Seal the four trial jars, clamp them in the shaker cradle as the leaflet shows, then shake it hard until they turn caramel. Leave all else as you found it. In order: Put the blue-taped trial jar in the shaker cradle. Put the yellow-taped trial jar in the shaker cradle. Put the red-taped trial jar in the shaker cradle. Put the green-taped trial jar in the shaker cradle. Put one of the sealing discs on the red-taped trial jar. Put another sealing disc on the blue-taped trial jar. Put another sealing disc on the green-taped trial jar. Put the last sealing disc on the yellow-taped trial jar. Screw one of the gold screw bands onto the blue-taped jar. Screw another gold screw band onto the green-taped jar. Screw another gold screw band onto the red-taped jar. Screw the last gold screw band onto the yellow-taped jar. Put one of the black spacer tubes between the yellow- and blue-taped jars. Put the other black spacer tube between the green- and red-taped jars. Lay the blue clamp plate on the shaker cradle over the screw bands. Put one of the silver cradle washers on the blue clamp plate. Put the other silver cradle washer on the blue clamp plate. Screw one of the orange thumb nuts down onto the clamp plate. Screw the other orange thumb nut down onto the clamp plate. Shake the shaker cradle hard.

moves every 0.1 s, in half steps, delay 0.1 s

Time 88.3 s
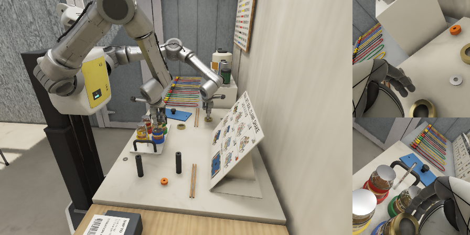C526 R475614462501600497516503599044t513518634i526579636m507578636r489546560e458485407 L550632522501600500487500401069t512492634i526407635m507406635r489457571e494536549

Rt502537489i497480495m499483494
Rt503541487i497478494m499481493
R496500500t504545484i497476493m499479492
R496506499t504545485
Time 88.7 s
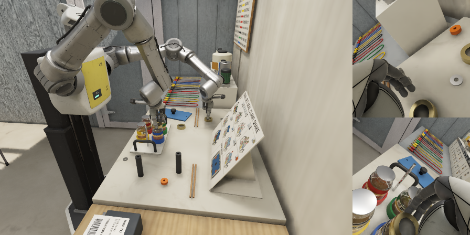C526 R475614462501600500516500599044t513519634i526579636m507578636r489546560e458486403 L549632522501600500487500401069t512492634i526407635m507406635r489457571e494536549

R496512500500508500500t503541487i497478494m499481493
R498512502500540500500t502534490i497481495m499484494
R496514499500572500500t503541487i497479494m499482494e499626333
R495512491498594502500t504546484i497478493m499481493e499664333
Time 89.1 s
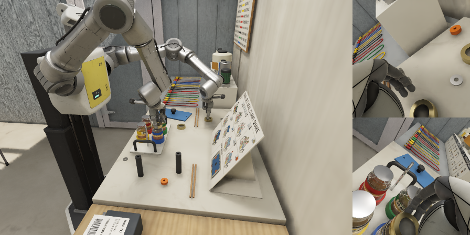C526 R474615463502600500527500596043t513518634i526578635m507577635r489546560e459491395 L549632522501600500487500401069t512492634i526407635m507406635r489457571e495536549

R500510488500604500500t505546484i497479494m499481493e512652400
R499510492500610498500t505546484e535618477
R498510496500610498500t505545485e554586542
R496510497500610498500t505545485e564568579
